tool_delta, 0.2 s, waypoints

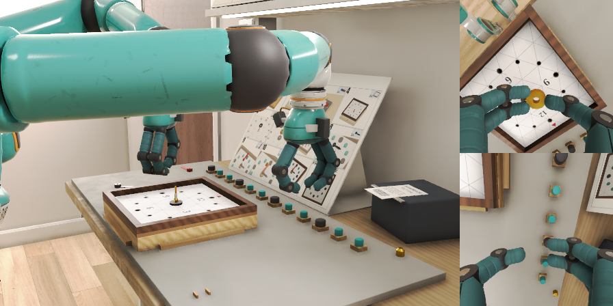R 127 254 815, -1 100 1, 81 0 59, 26, tips 0 -22 130, 12 21 131, -12 21 131. L -130 242 897, -2 100 0, 28 1 96, 17, tips 0 19 129, 12 -16 131, -12 -15 131. Base. Camera 337, 0 22 97, 100 1 0

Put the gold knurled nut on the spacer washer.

R482516500499499516501t500500500i500500500m500501500 L474486505500499470486t500497499i500505498m500505498 B500500500
